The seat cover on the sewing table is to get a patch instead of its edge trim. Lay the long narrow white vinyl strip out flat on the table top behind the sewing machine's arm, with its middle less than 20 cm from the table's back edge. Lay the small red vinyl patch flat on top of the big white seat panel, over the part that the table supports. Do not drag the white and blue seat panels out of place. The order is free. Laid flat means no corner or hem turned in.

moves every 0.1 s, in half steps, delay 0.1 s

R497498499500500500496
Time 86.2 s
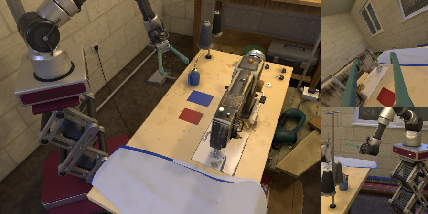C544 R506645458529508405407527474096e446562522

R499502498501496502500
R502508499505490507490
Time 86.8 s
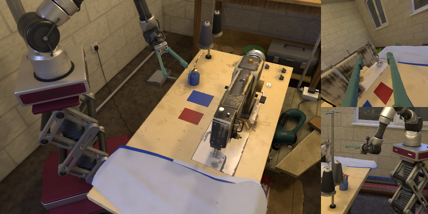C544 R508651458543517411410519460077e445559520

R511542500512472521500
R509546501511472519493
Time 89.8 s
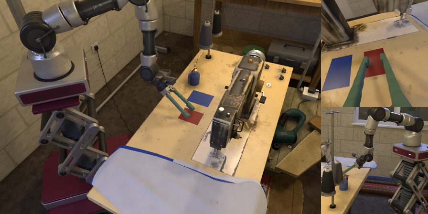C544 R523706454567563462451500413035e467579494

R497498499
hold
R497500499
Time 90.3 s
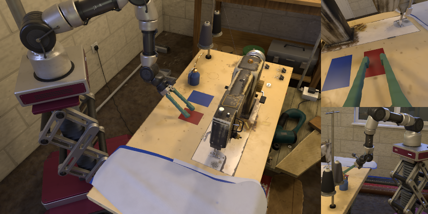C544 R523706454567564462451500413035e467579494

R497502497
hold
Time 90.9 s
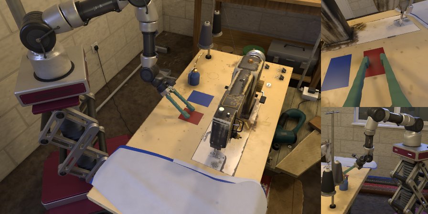C544 R524707454567563462451500413035e467580494

hold
hold
hold
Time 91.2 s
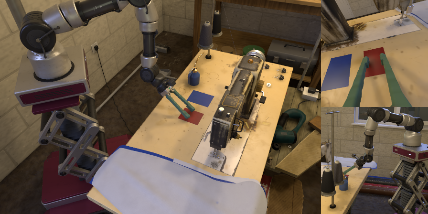C544 R524707454567563462451500413035e467580494

hold
R497502497
hold
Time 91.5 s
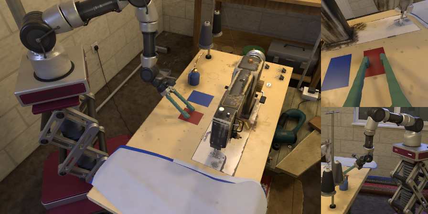C544 R524707454567563462451500413035e468580494

R497502497
hold
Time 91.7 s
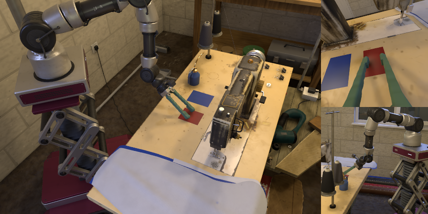C544 R524708454567563462451500413035e468581493

hold
hold
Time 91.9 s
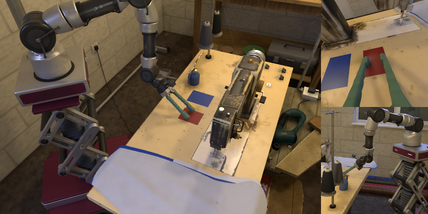C544 R524708454567563462451500413035e468581493

R497500499
R497502499
R496502499502500499500
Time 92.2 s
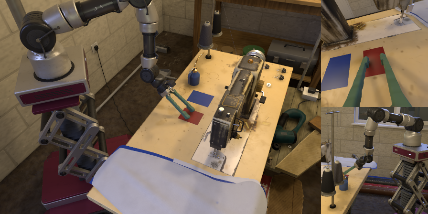C544 R524708454567563462451500413035e468581494

hold
R497502497
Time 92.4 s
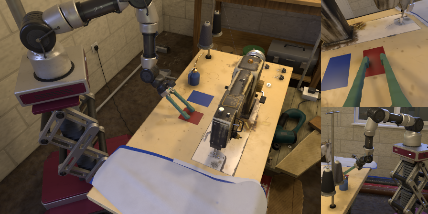C544 R523709454568564463451501413035e468581493

hold
hold
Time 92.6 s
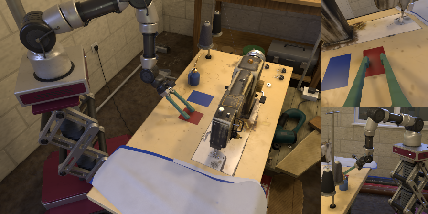C544 R524709454568563463451501413035e468581493

hold
R497502497498502501500
hold
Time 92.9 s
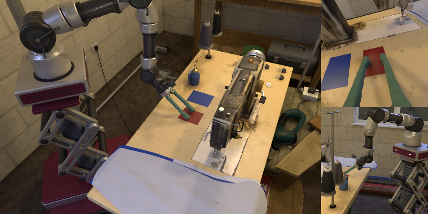C544 R523709454568563462451500413035e468581494

R497504499
R497504497501500502500
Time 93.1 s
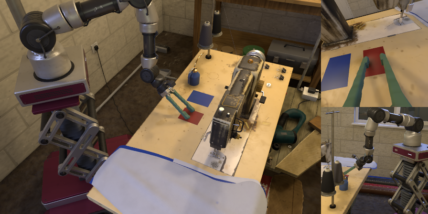C544 R524709454567563462451500413035e468581494

hold
hold
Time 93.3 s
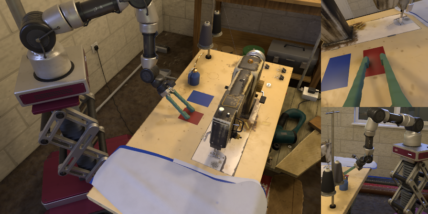C544 R524709454567564462451500413035e468581493

hold
R497504497498500501490
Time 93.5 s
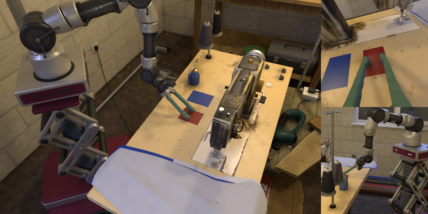C544 R524709454567564462451500413035e468581493

R497504497498500501490
R497504497500500500490
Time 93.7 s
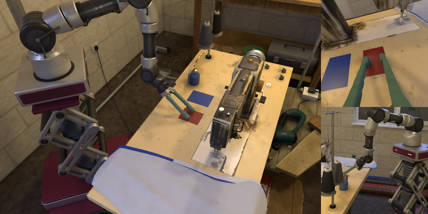C544 R524709454567563462451500413025e468581494

R495504498501500502490
R495504498499500503490
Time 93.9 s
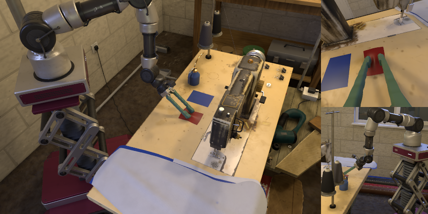C544 R524709454567563462451500413016e468581494

R497504499498500501492
R497504497500500500493
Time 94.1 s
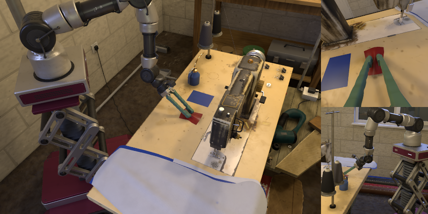C544 R524709454567563462451500413006e468581494

hold
R497504497501500502495
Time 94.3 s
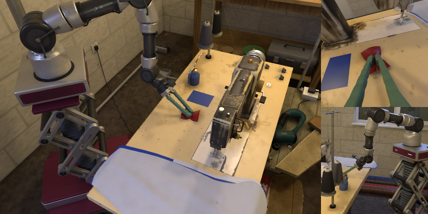C544 R524709454567563462451500413003e468581494

hold
hold
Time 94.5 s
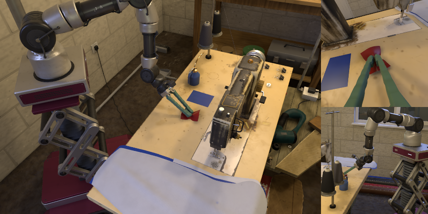C544 R524709454567564462451500413002e468581494

hold
hold
R495494498
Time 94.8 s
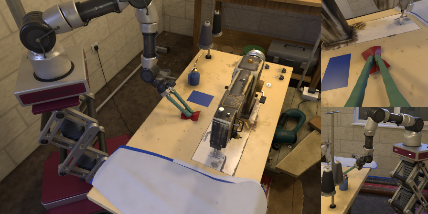C544 R524709454567564462451500413002e468581494

R495478498
R495458493
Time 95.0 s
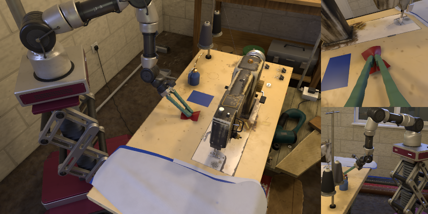C544 R523708454567564462451500413001e467579493

R494442489
R492440484
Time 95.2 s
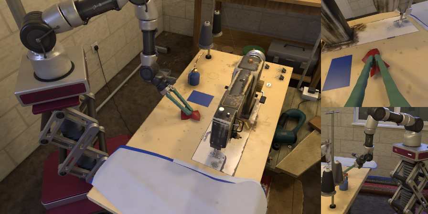C544 R523702454567564462451500413001e466573492

R490448478
R492468484
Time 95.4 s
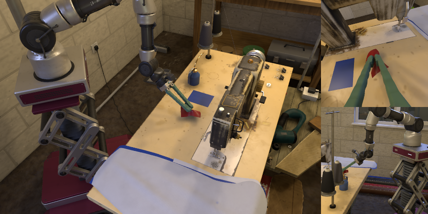C544 R522696452567564462451500413001e464567490

R495488491
hold
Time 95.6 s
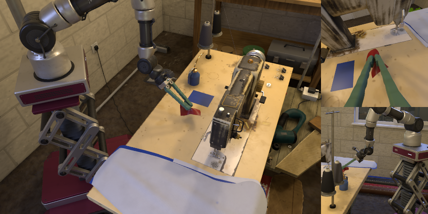C544 R522694451567564462451500413001e464566490

hold
hold
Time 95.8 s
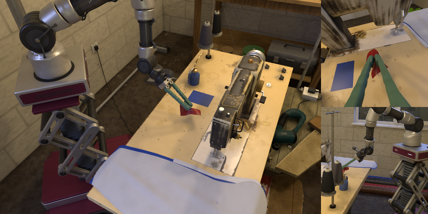C544 R522694451567564462451500413001e464566490

hold
R497498497
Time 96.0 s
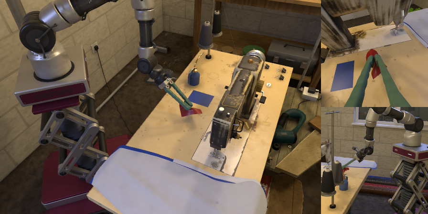C544 R522694451567564462451500413001e464566490

hold
hold
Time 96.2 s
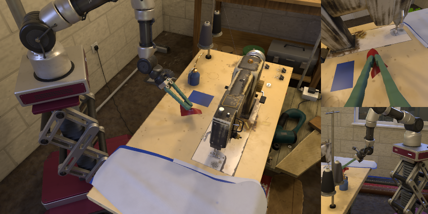C544 R522694451567564462451500413001e464566490

hold
hold
